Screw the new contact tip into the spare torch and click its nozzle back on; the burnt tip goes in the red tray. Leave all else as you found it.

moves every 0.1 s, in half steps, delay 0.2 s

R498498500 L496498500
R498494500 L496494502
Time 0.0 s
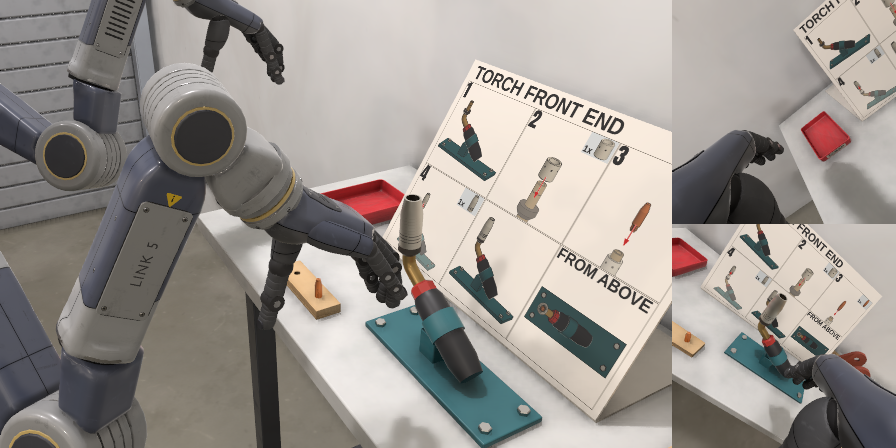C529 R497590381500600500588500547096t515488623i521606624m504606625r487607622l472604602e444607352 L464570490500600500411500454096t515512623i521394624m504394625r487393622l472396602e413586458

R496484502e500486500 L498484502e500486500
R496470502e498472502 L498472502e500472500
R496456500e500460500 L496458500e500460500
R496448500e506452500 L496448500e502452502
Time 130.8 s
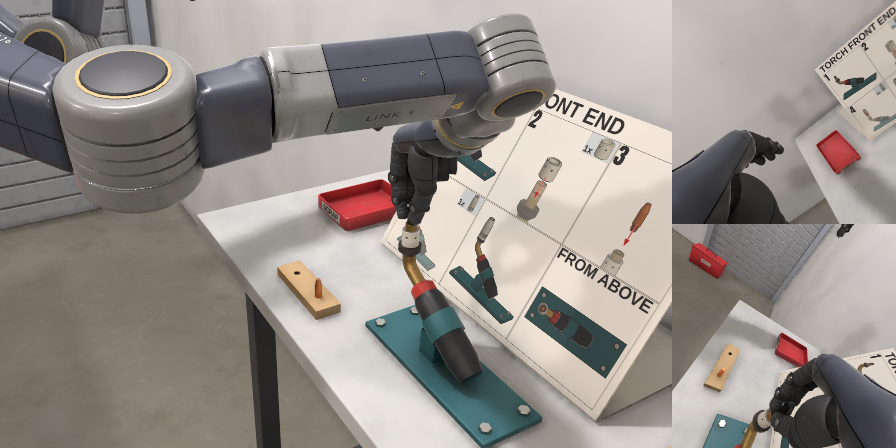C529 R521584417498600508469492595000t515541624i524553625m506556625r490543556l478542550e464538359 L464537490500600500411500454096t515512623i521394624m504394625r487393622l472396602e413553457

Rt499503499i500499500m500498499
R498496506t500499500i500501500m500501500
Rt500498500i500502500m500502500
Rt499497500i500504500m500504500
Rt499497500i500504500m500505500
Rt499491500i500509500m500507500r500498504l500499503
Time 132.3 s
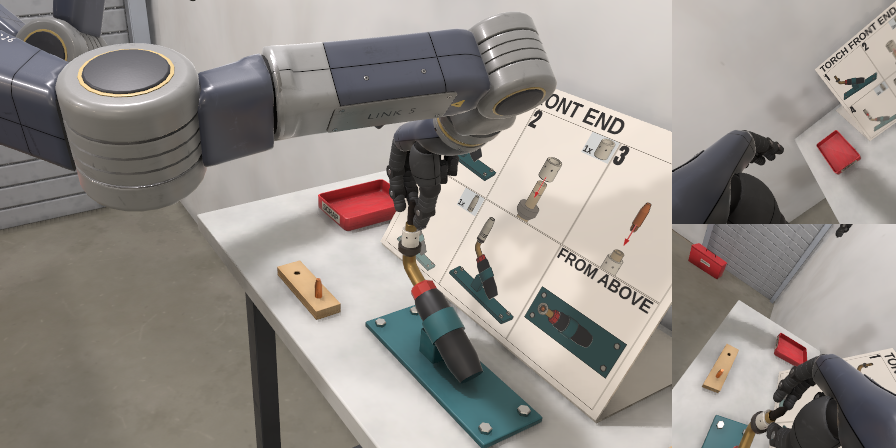C529 R522584417497600508470491595022t515528624i524565625m506565625r490541564l478540557e464538360 L464537490500600500411500454096t515512623i521394624m504394625r487393622l472396602e413553457

R496498500500534500500
R496500500500536500500
R494498502500536498500
R494498502500536498500e478500464
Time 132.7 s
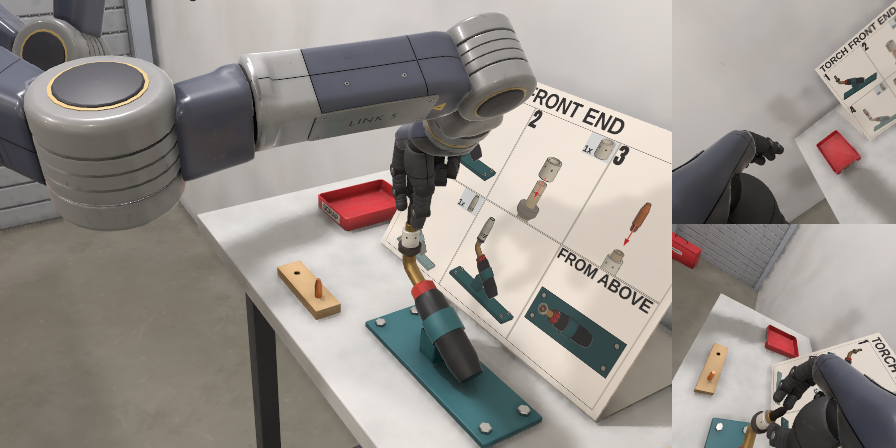C529 R522584417499600508488492599022t515528624i524565625m506565625r490540566l479539559e461539352 L464537490500600500411500454096t515512623i521394624m504394625r487393622l472396602e414553457

R496498502500536500500
R496496502502536500500
R494496502502536498500
R494498500500536498500e484486476
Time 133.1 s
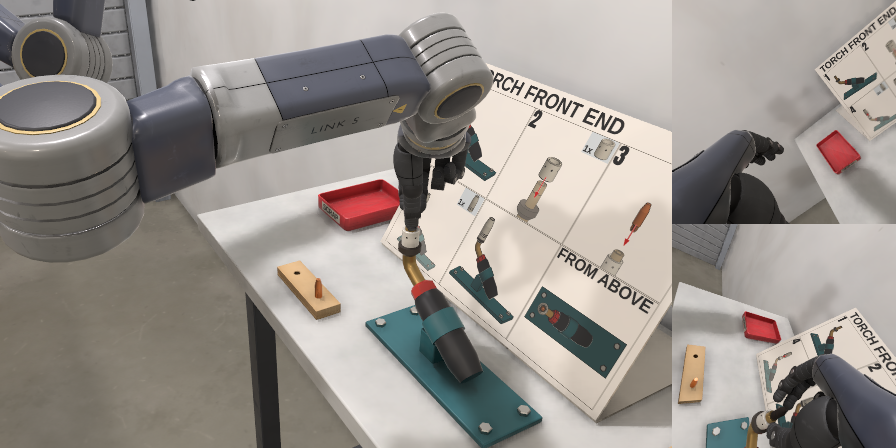C529 R521584417501600508515492599022t515528624i524565625m506565625r490540566l479539559e456539344 L464537490500600500411500454096t515512623i521394624m504394625r487393622l472396602e413553457

R496498500500536500500
R496498500500536500500
R496500502500536500500e494468488
R496498502500536500500
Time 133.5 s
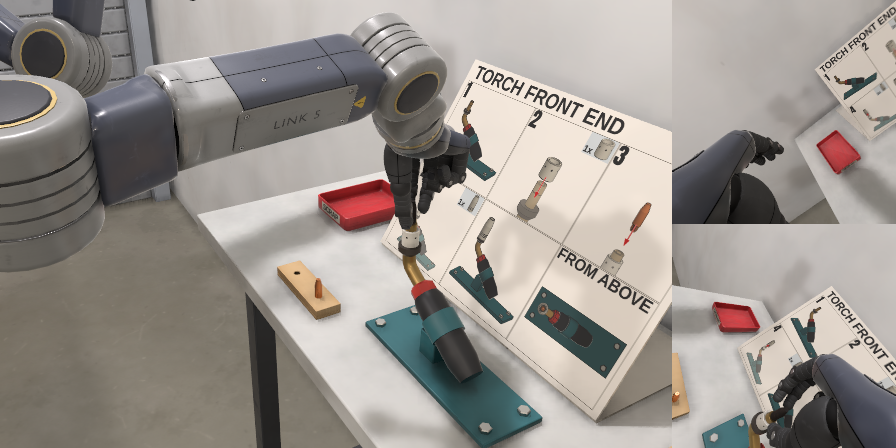C529 R521584417504600508538491592022t515528624i524565625m506565625r490540566l479539559e452537338 L464537490500600500411500454096t515512623i521394624m504394625r487393622l472396602e413553457

R496498502500536500500
R496498502500536500500
R496500502500536500500
R496498502500536500500
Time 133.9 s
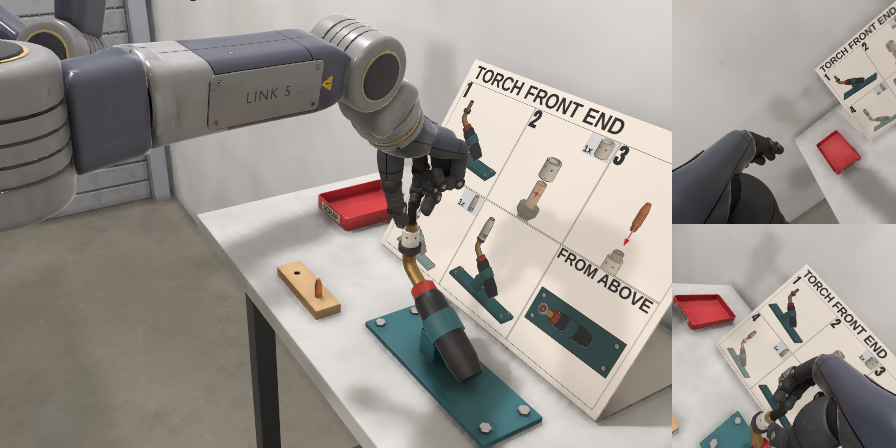C529 R521584417506600507565491576022t515528624i524565625m506565625r490540566l479539559e450529336 L464537490500600500411500454096t515512623i521394624m504394625r487393622l472396602e414553457

R498498504500536500500
R498498504500538500500
R496498504500538500500
R496498502500536500500e516482522
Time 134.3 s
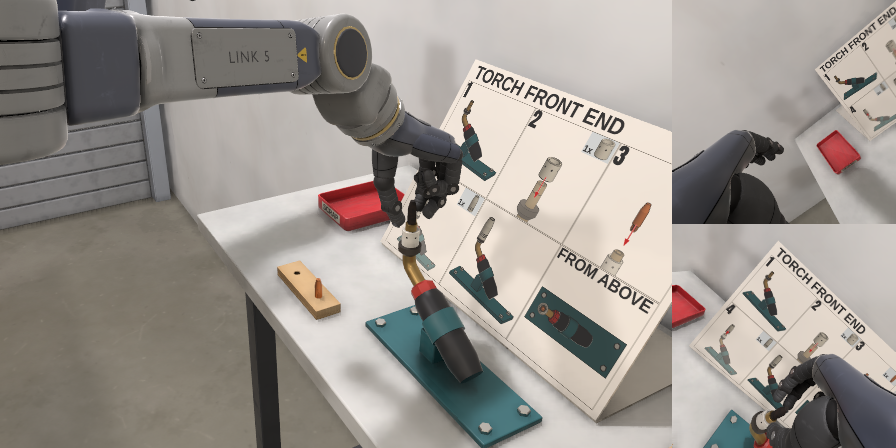C529 R521584418507600505583492556022t515528624i524565625m506565625r490540566l479539559e451521337 L464537490500600500411500454096t515512623i521394624m504394625r487393622l472396602e414554457

R498498502500536500500
R498498502500538500500
R496500502500538500500
R496498504500536498500
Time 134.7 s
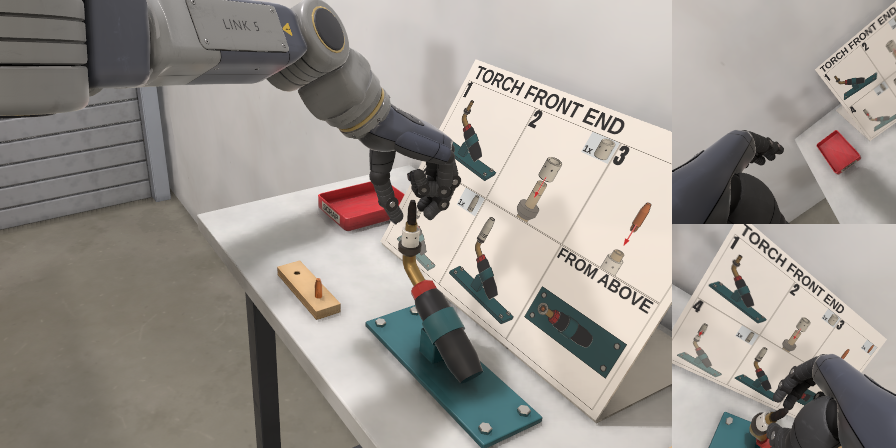C529 R521584418508600503595492531022t515528624i524565625m506565625r490540566l479539559e454517341 L464537490500600500411500454096t515512623i521394624m504394625r487393622l472396602e414553457

R496498504500536498500e520494532
R496498502500536500500
R496496502498536500500
R496498502500536500500
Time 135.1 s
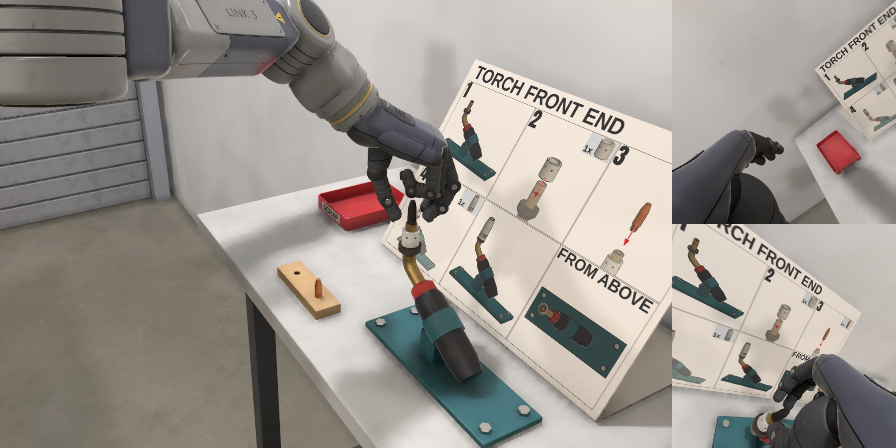C529 R521584418509600501600491503022t515528624i524565625m506565625r490540566l479539559e457517347 L464537490500600500411500454096t515512623i521394624m504394625r487393622l472396602e414553457

R498498502500536500500
R498498502500536500500
R498498502498536500500e520498546
R498498502498536500500
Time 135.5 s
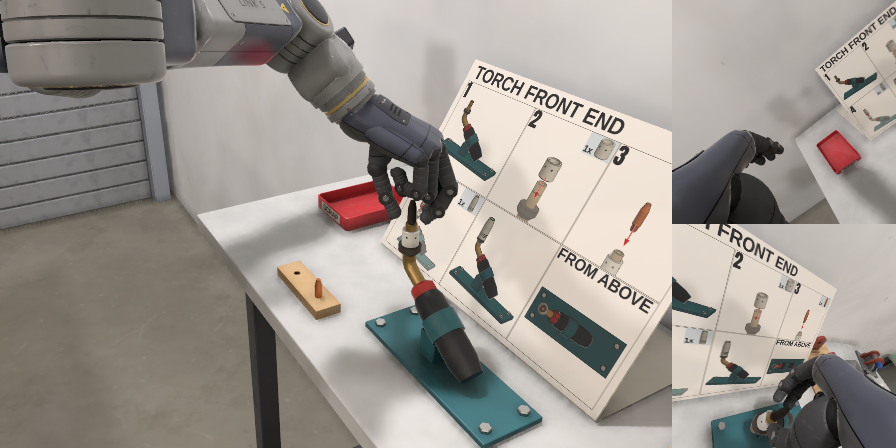C529 R521584418509600498597491476022t515528624i524565625m506565625r490540566l479539559e461518354 L464537490500600500411500454096t515512623i521394624m504394625r487393622l472396602e414553457

R498496502500536500500
R496498502500536500500
R496500502500536500500
R498500502500536500500
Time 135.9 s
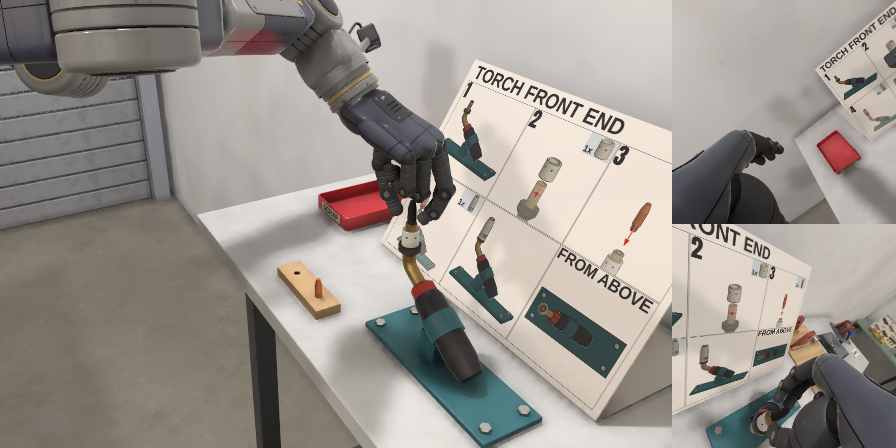C529 R521584418508600496588491453022t515528624i524565625m506565625r490540566l479539559e465518363 L464537490500600500411500454096t515512623i521394624m504394625r487393622l472396602e414553457

R498500502500536500500e512508544
R498498502498536500500
R498498500498536500500
R498500500500536500500
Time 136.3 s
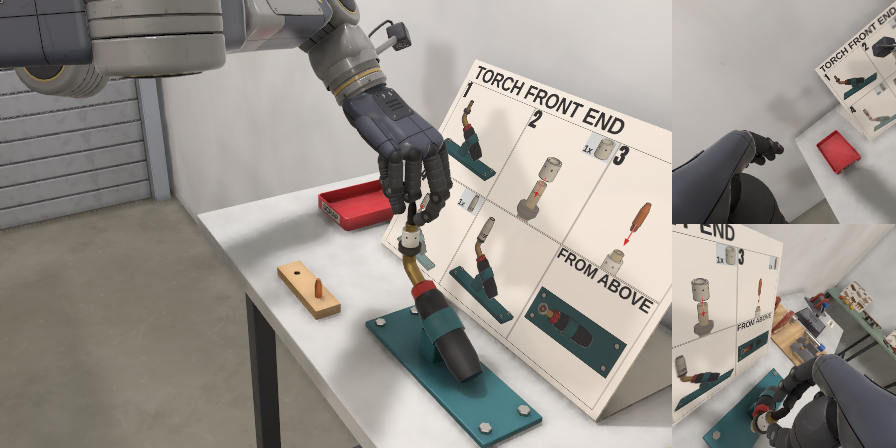C529 R521584419506600494569491428022t515528624i524565625m506565625r490540566l479539559e468520371 L464537490500600500411500454096t515512623i521394624m504394625r487393622l472396602e413553457

R498500500500534500500
R498498502500528500500
R496498502500520500500
R496498500500510500500
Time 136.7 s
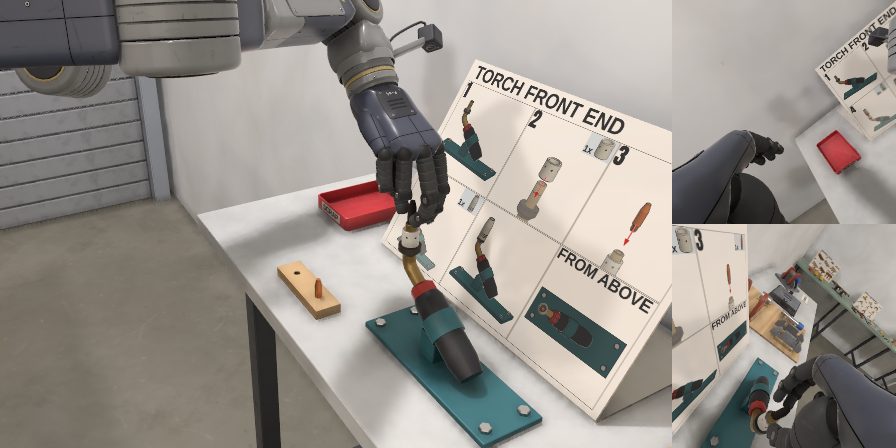C529 R521585418504600492547491412022t515528624i524565625m506565625r490540566l479539559e469523379 L464537490500600500411500454096t515512623i521394624m504394625r487393622l472396602e413553457

hold
hold
Rt500504500i500497500m500496500
Rt500505500i500496500m500495500
Rm500495500
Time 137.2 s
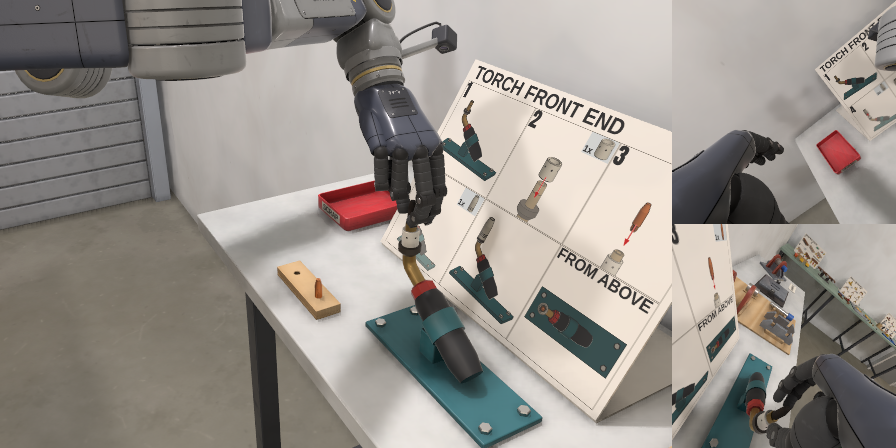C529 R521585418503600492539491408022t515528624i524565625m506565625r490540566l479539559e469524381 L464537490500600500411500454096t515512623i521394624m504394625r487393622l472396602e413553457

Rt500504500i500496500m500495500
Rt500504500i500496500m500495500
Rt500504500i500496500m500495500
Rt500504500i500496500m500495500
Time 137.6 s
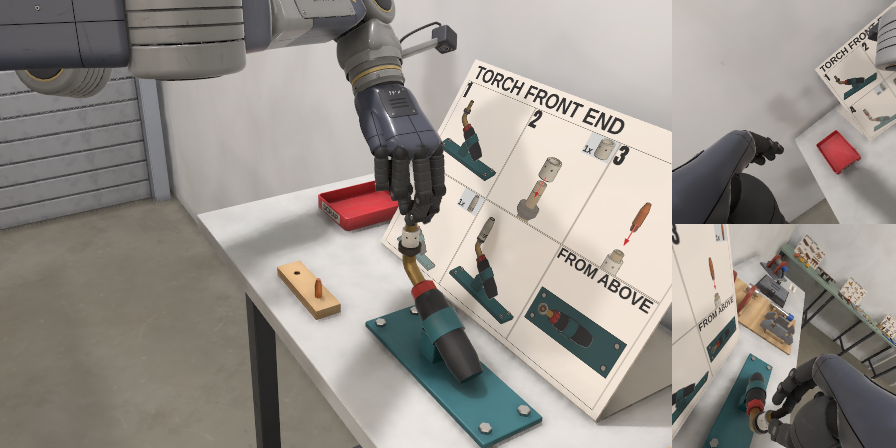C529 R521585418503600492539491408012t515533624i524561625m506559625r490540566l479539559e469524381 L464537490500600500411500454096t515512623i521394624m504394625r487393622l472396602e413553457

Rt500504500i500496500m500500499
Rt500499500i500496500
Ri500495500
Ri500495500
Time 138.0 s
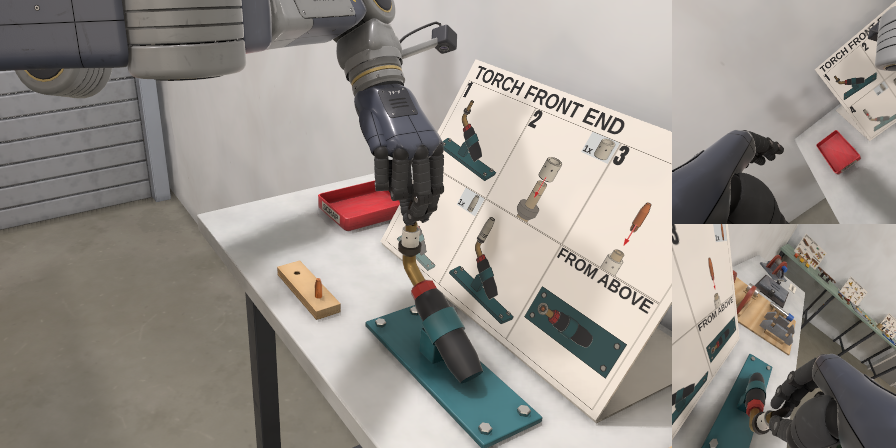C529 R521584418503600492539491408004t515537625i524556625m506556626r490540566l479539559e469524381 L464537490500600500411500454096t515512623i521394624m504394625r487393622l472396602e413553457

Rt500507498i499498499m500497499
Rt501513496i499497498m500495498r500500497l500500498
Rt501514496i498497498m500494498
Rt501510497i499497498m500495498r500500497l501500497
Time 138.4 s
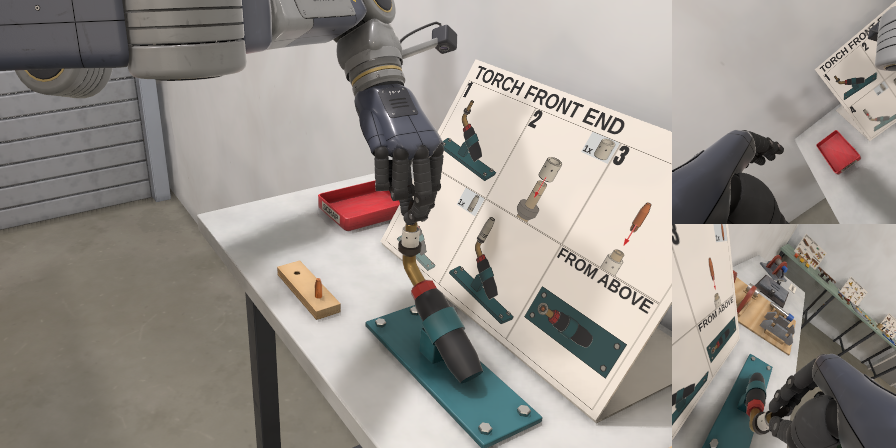C529 R521585418503600492539491408003t515536624i524552626m506557625r490540566l479539559e469524381 L464537490500600500411500454096t515512623i521394624m504394625r487393622l472396602e413553457

Rr500500497
Rl501501498
Rr500500497l500500498
hold
Rt500508497r500501497l500500498
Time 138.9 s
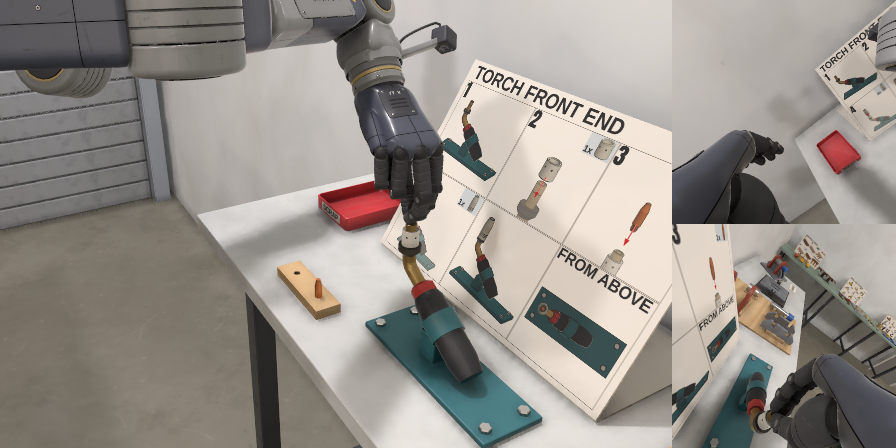C529 R521585418503600492539491408001t516539624i523553624m507557625r490540562l479540556e469524381 L464537490500600500411500454096t515512623i521394624m504394625r487393622l472396602e413553457

hold
R496496500500492498500
R496496500500484498500i499498499r500501498l500501498e498488488
R496496500500474500500
R496496500500468500500
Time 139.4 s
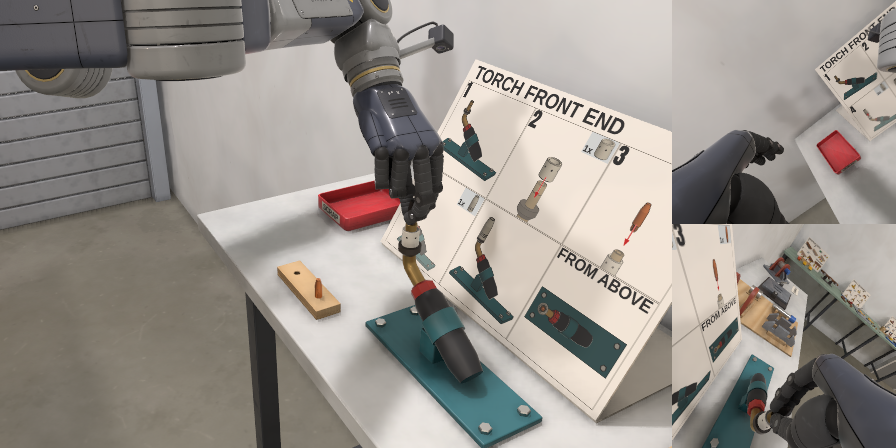C529 R521585418504600492543491410001t516539624i523553624m507556625r490541558l479540553e469524381 L464537490500600500411500454096t515512623i521394624m504394625r487393622l472396602e413553457

R496496500500464500500r500501499l500501499
R496496500500464500500
R496496500500464500500
R498496502500464500500e490486466
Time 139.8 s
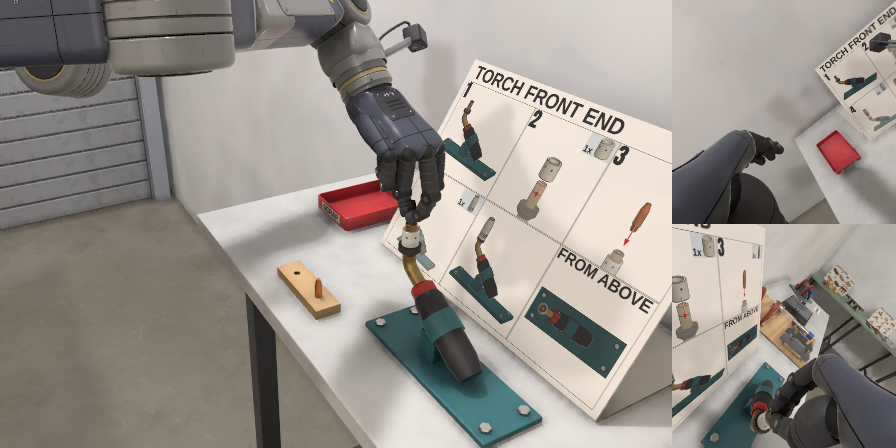C529 R521585418505600493561491421001t516539624i523553624m507556625r490542557l478541551e468521374 L464537490500600500411500454096t515512623i521394624m504394625r487393622l472396602e413553457

R496496502500464500500
R496496502500464498500t499510497r499501500
R498496502500464498500
R498494500500464500500e486492464
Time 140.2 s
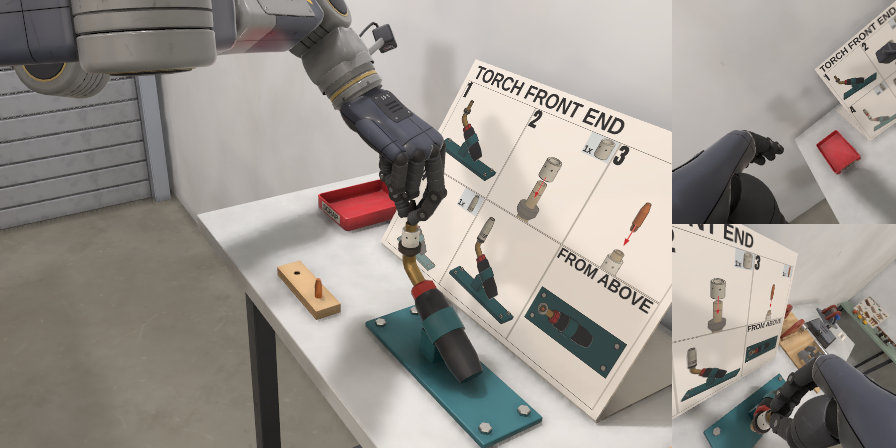C529 R521585418507600495582491443001t516539624i523554624m507556625r490542556l478542551e466519366 L464537490500600500411500454096t515512623i521394624m504394625r487393622l472396602e414553457

R498494500500464500500
R498496500500464500500t499511496i500497499m499494497
R498494500502464500500t499513496i500496499m499493497e482494462
R498494500502464500500t499514495
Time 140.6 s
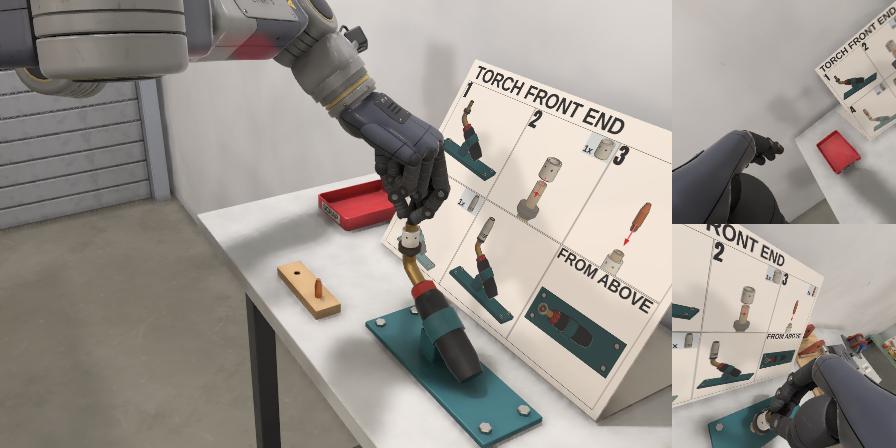C529 R521584418508600496593491465001t516539624i523553624m507556625r489543556l478542551e463518358 L464537490500600500411500454096t515512623i521394624m504394625r487393622l472396602e414553457

R498496502500464498500i499497499
R498496502500464498500
R500496502500464500500i499499499m500494496e482500470
R500496500500464500500
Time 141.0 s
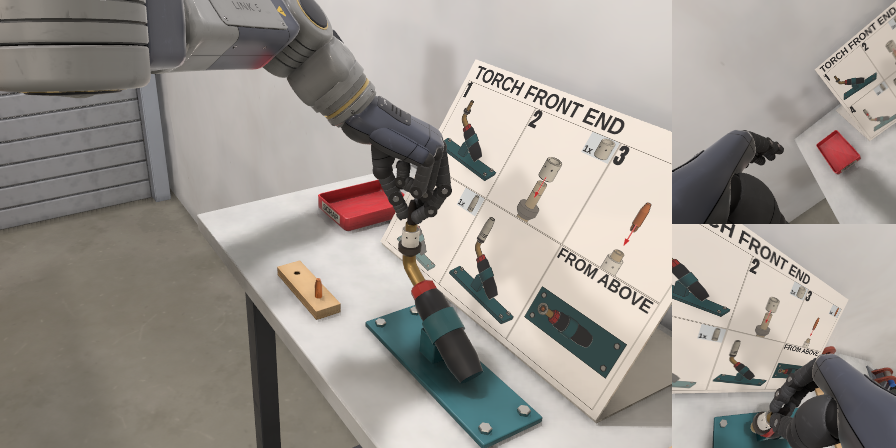C529 R521584418509600499599491495000t516539624i523552624m506555625r489543556l478542551e459517350 L464537490500600500411500454096t515512623i521394624m504394625r487393622l472396602e414553457

R500496500502464500500
R500494500502464500500e482500474
R498494500500464500500
R500496500500464500500t498513495i500498500
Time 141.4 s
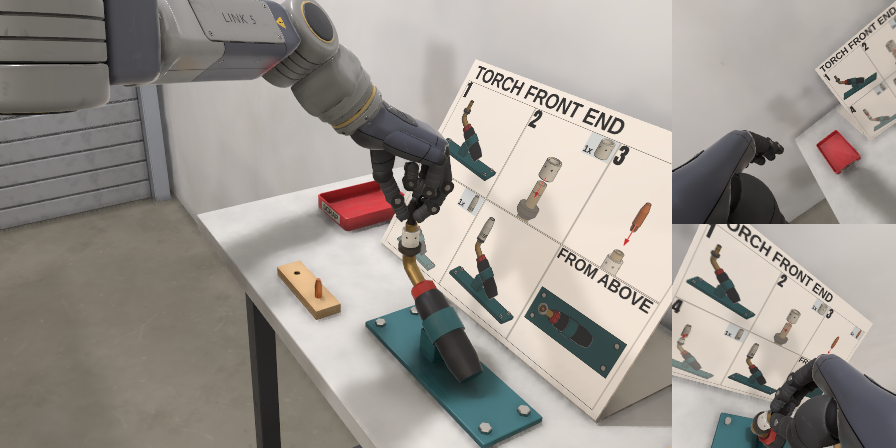C529 R521584418508600502597492522000t516539624i523553624m506555624r489543556l478542551e455518343 L464537490500600500411500454096t515512623i521394624m504394625r487393622l472396602e414553457

R500496500502464500500
R500496500502464500500
R500496500500464500500e492514488
R502496500500464498500
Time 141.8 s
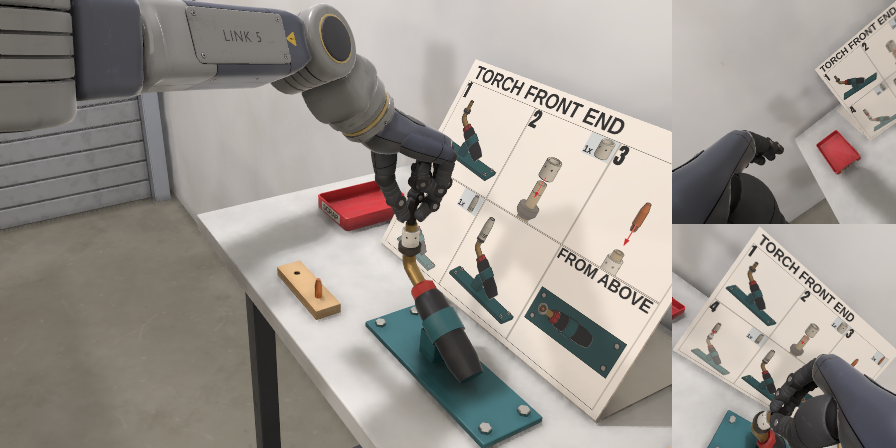C529 R521584418507600504587492548000t516539624i524553625m506555624r489543556l478542551e452518339 L464537490500600500411500454096t515512623i521394624m504394625r487393622l472396602e414553457

R502496500500464500500
R502496500500464500500
R502496500502464500500t497513495e504540500
R502496500502464500500
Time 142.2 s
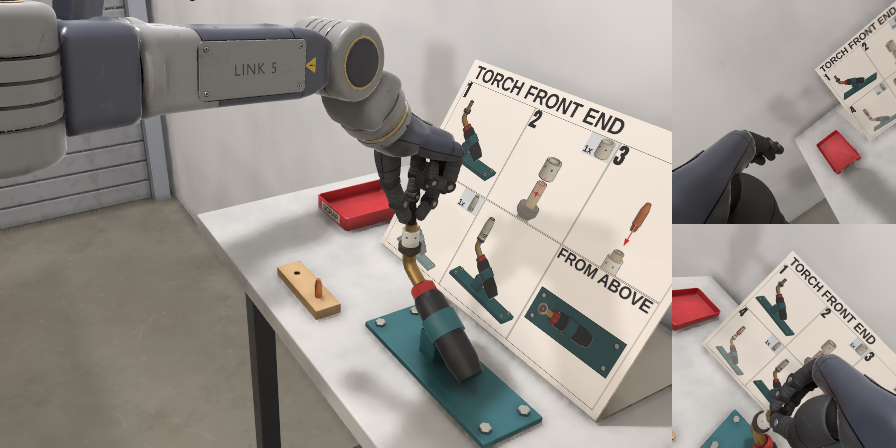C529 R521584417506600505571492570000t516539624i524552625m506555624r489543556l478542551e451523336 L464537490500600500411500454096t515512623i521394624m504394625r487393622l472396602e414553457

R502496502500464500500
R502496502500464500500
R502496502502464500500
R502496502502462500500
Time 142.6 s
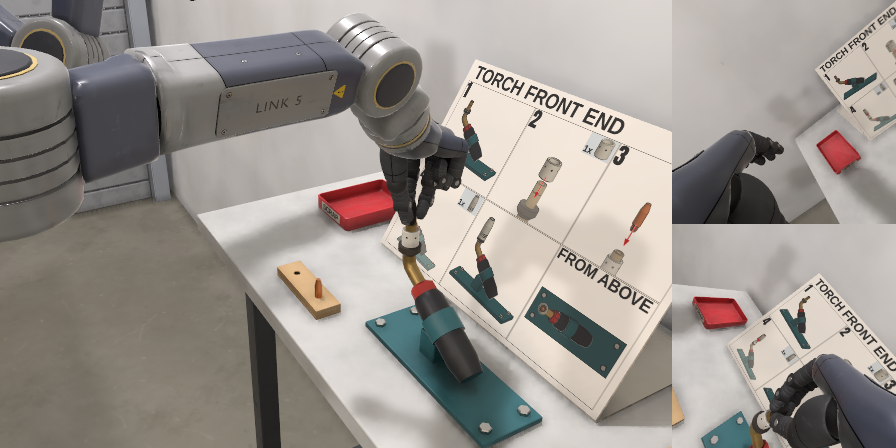C529 R521584417504600507549492587000t516539624i524553625m506555624r489543556l478542551e451532337 L464537490500600500411500454096t515512623i521394624m504394625r487393622l472396602e413553457

R502494502502462500500e524512530
R502494502500464500500t496513495
R502494504500464500500
R500494504500464500500
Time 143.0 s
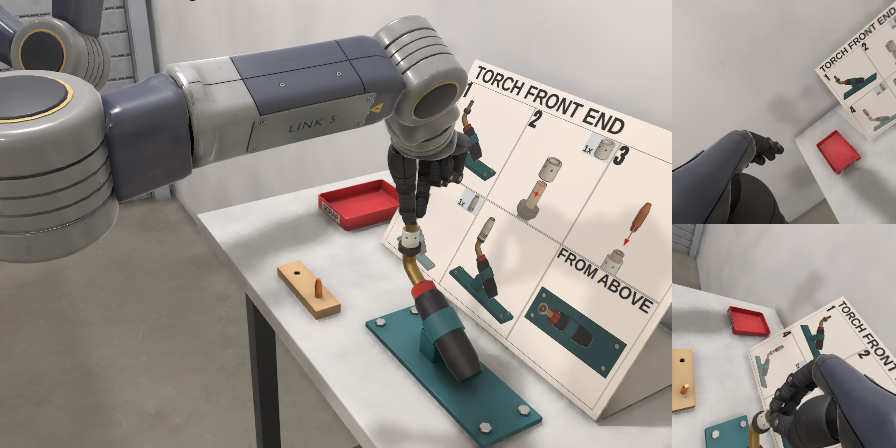C529 R521584417502600508523491597000t516540624i524553625m506555624r489543556l478542551e454537341 L464537490500600500411500454096t515512623i521394624m504394625r487393622l472396602e413553457

R500494504500464500500
R502494504500464502500
R502494504500464502500
R500494504502464500500
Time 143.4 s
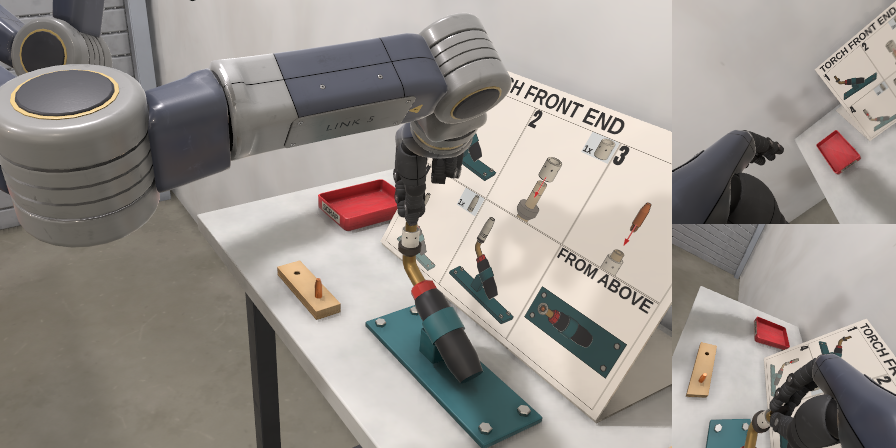C529 R521584417500600508496492600000t516540624i524553625m506555624r489543556l478542551e459538348 L464537490500600500411500454096t515512623i521394624m504394625r487393622l472396602e414553457

R500496506502470500500
R498496506500480500500t502512495i498493497m500495498e518488536
R498496506500490500500
hold
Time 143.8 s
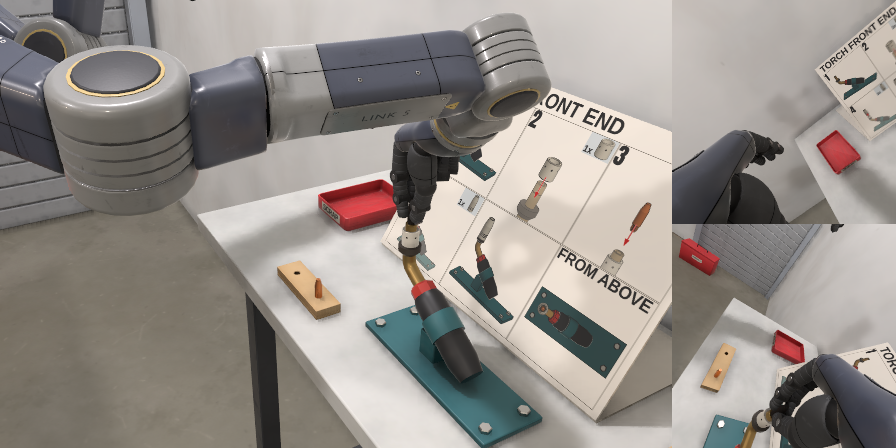C529 R522584417498600508474491596000t514541624i524555625m506555624r489543556l478542551e463538357 L464537490500600500411500454096t515512623i521394624m504394625r487393622l472396602e414553457

R496496506
hold
Rt501512496i498494498
Rt501506498i498498499m500499500r500499502l500499501
Rt500496500i499505500m500506501r501496504l501499503
Rt500489501i500510500m500510501r501498508l501498507
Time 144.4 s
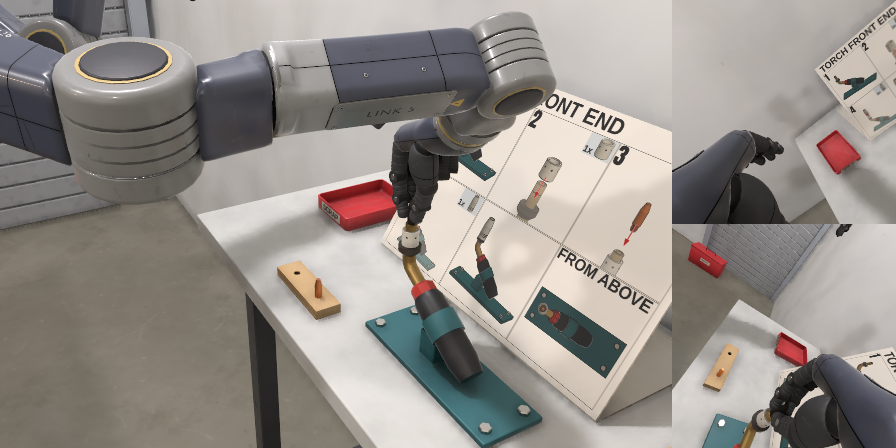C529 R522584417498600508470492595000t515541624i524555625m506554624r489543556l478542551e464537359 L464537490500600500411500454096t515512623i521394624m504394625r487393622l472396602e414553457

Rt499488501i500510500m500511501r500499507l501499504
Rt500490501
Rt500496500i500502500m500502500r500500502l500500502
Rr500500502
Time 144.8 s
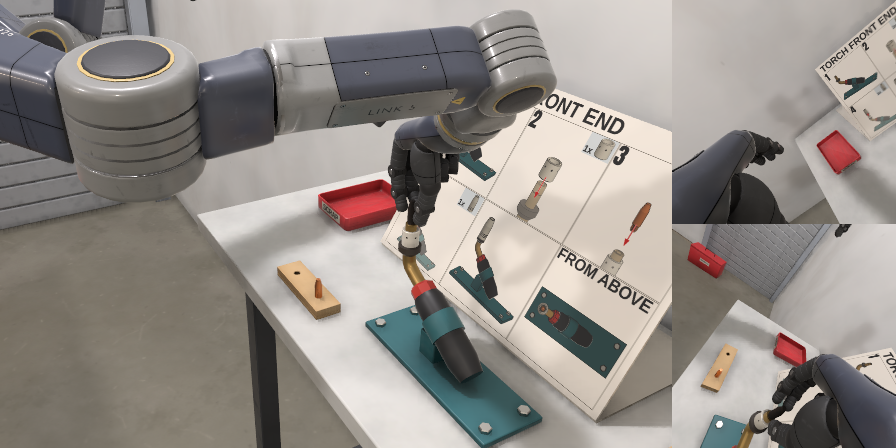C529 R522584418498600508470492595020t515530625i524565625m506565625r490540564l479540556e464536359 L464537490500600500411500454096t515512623i521394624m504394625r487393622l472396602e414553457

hold
Rl500500501
hold
R496498500500506500500
R496498500500516500500l501499501
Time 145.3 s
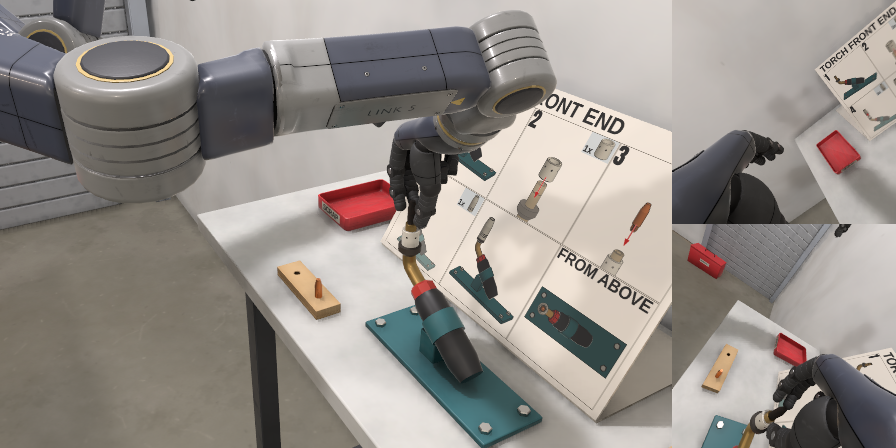C529 R522584417497600508470491595023t515528624i524565625m506565625r490540566l478540558e464536359 L464537490500600500411500454096t515512623i521394624m504394625r487393622l472396602e414553457

R496498500500526500500
R494498500500532500500
R494498500500536498500e478504458
R494498500500536498500
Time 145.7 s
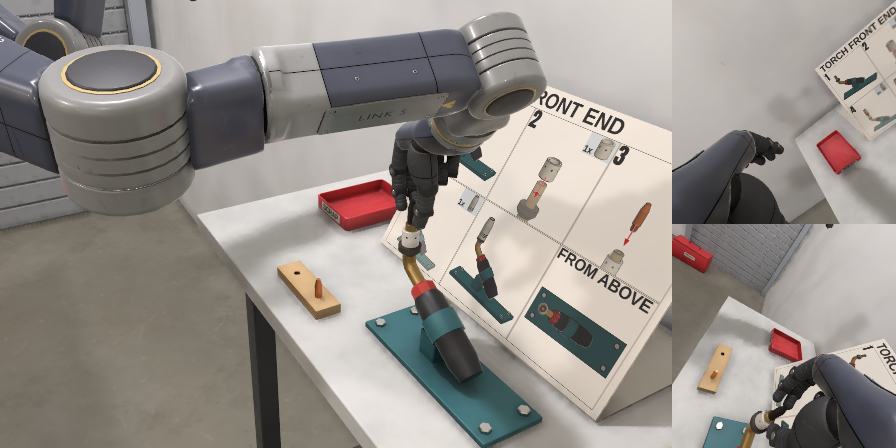C529 R522584417498600508481492598023t515528624i524565625m506565625r490540566l479539559e462537355 L464537490500600500411500454096t515512623i521394624m504394625r487393622l472396602e414553457

R494498500500536500500
R494498502502536500500e480496468
R494498502502536500500
R494496502500536500500
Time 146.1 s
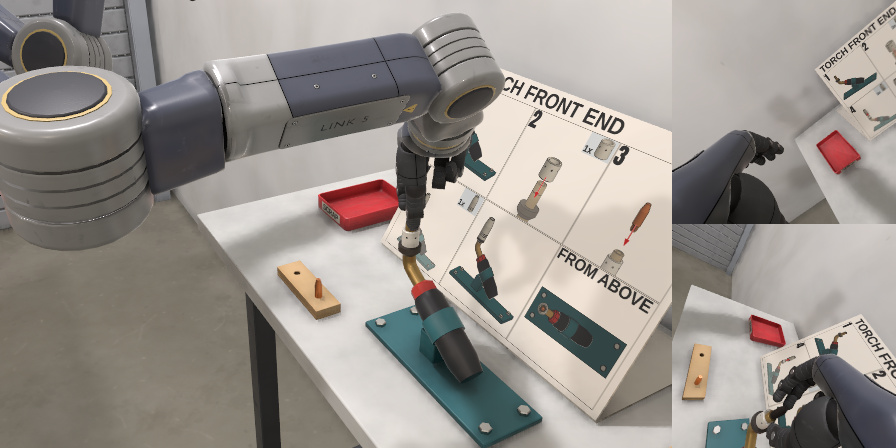C529 R521584417501600508508492599023t515528624i524565625m506565625r490540567l479539560e457538346 L464537490500600500411500454096t515512623i521394624m504394625r487393622l472396602e414553457

R496498502500536498500
R496498502500536498500
R496498502500536500500e490472486
R496498502500536500500
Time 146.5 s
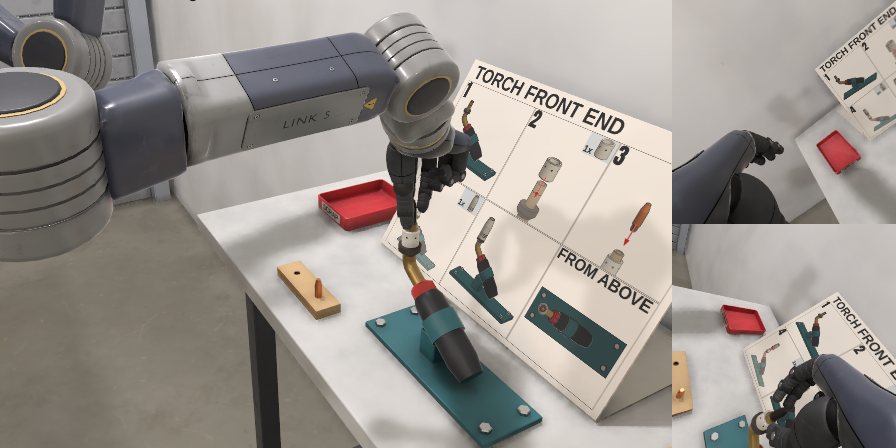C529 R521584417503600508535491593023t515528624i524565625m506565625r490540567l479539560e453536339 L464537490500600500411500454096t515512623i521394624m504394625r487393622l472396602e414553457

R496500502500536500500
R496500502500536500500e498458498
R496498504500536500500
R496496504500536500500
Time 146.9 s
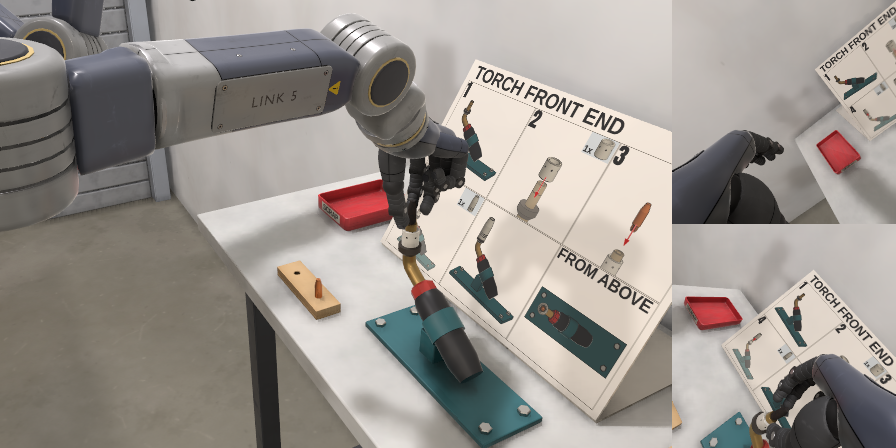C529 R521584417505600507559491580023t515528624i524565625m506565625r490540567l479539560e451529336 L464537490500600500411500454096t515512623i521394624m504394625r487393622l472396602e413553457

R496496504500538500500
R496498502500538500500
R496498502500536500500
R496498502500536500500e512502514
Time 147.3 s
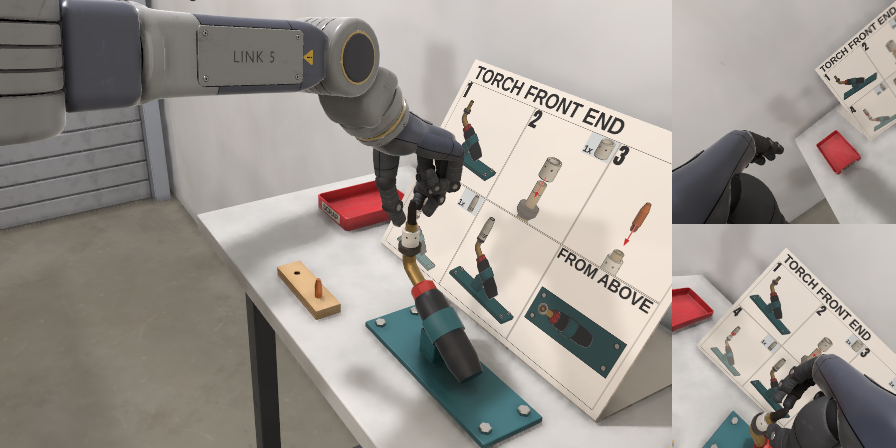C529 R521584418507600505576491564023t515528624i524565625m506565625r490540567l479539560e451518338 L464537490500600500411500454096t515512623i521394624m504394625r487393622l472396602e414553457

R498498502500536500500
R498498502500538500500
R498498504500538500500
R496498504500536498500
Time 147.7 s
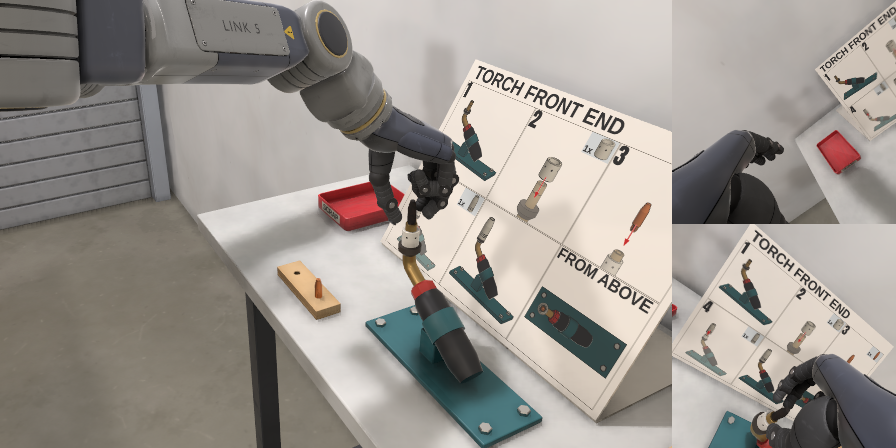C529 R521584418508600503592492537023t515528624i524565625m506565625r490540567l479539560e453516340 L464537490500600500411500454096t515512623i521394624m504394625r487393622l472396602e414553457

R496498502500536498500
R498498500500536500500e520496532
R498498500500536500500
R496498502500536500500
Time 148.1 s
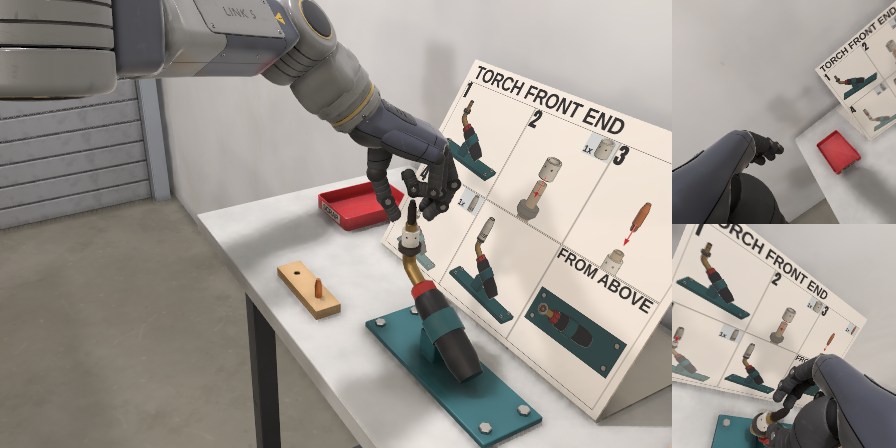C529 R521584418509600501599491510023t515528624i524565625m506565625r490540567l479539560e456516345 L464537490500600500411500454096t515512623i521394624m504394625r487393622l472396602e413553457

R496498502500536500500
R496498502498536500500e520500538
R496498502498536500500
R498498504500536500500
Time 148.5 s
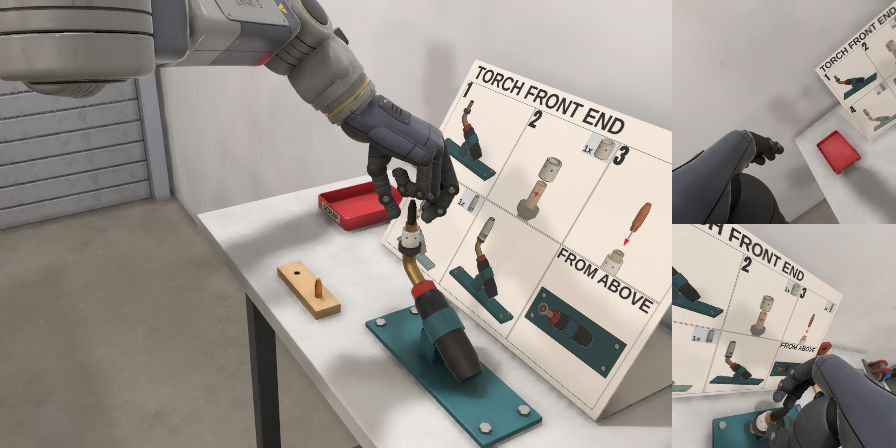C529 R521584418509600499598491483023t515528624i524565625m506565625r490540567l479539560e460516352 L464537490500600500411500454096t515512623i521394624m504394625r487393622l472396602e414553457

R498500504500536500500
R498500502500536500500e516504542
R498498502500536500500
R496498502498536500500
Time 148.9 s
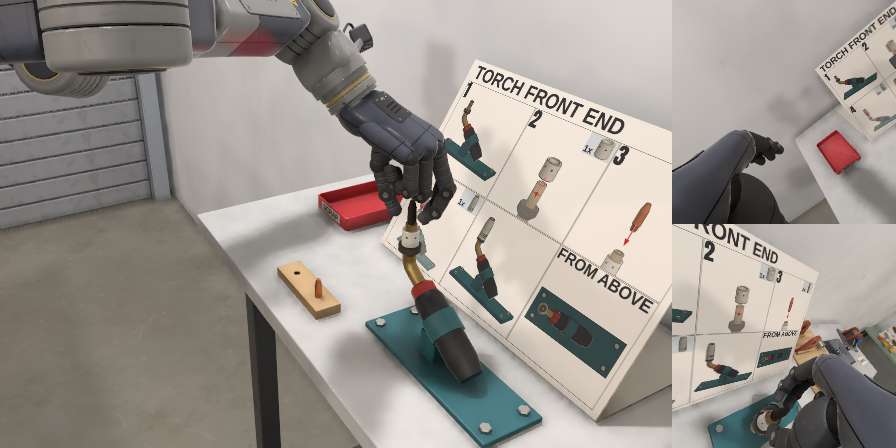C529 R521584418508600497591491460023t515528624i524565625m506565625r490540567l479539560e464517361 L464537490500600500411500454096t515512623i521394624m504394625r487393622l472396602e413553457

R496498502498536500500
R498498502500536500500e510498544
R500498502500536500500
R500498502500536500500
